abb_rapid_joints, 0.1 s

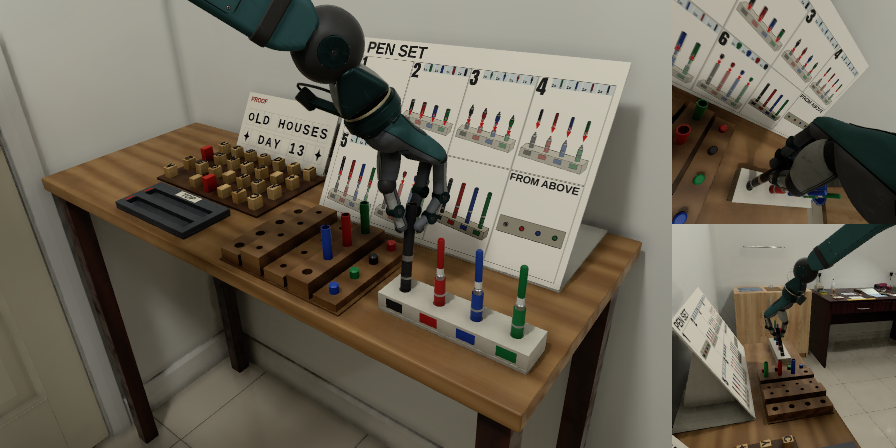R joints 18 41 86 22 -15, 674 -188 918, -14 -12 -98, 99 -9 -12, 2, tips 15 36 124, 24 51 125, 6 55 125. Torso joints 605. Camera 323 -692 1257, 39 78 -48, 88 -48 -7
MoveAbsJ [17.5,40.6,86.4,22.4,-15.2], vmax, fine, tool0;
g_MoveTo 2.4;
Set_thumb [14.9,35.8,124.1];
Set_index [24.3,50.9,125.1];
Set_middle [6.3,55.5,125.2];
Set_torso [605.0];

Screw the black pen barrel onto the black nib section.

MoveAbsJ [18.7,43.1,81.1,27.8,-7.3], vmax, fine, tool0;
g_MoveTo 0.0;
Set_thumb [15.9,50.8,119.1];
Set_index [23.3,47.9,124.1];
Set_middle [5.3,48.9,122.3];
